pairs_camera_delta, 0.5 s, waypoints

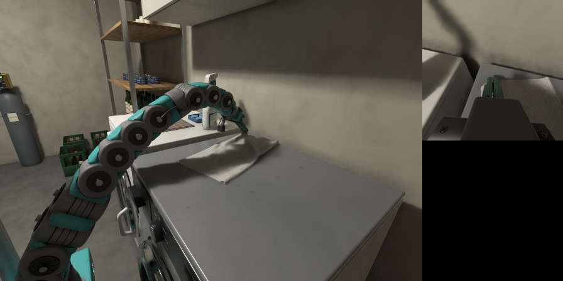R 156 -49 885, 53 45 72, 68 28 -68, 2. Camera 1155, 2 -93 -37

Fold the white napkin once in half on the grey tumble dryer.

position x=-1 y=+7 z=+5 rotation rx=+0.1 ry=+0.0 rz=-0.2 grip=-2
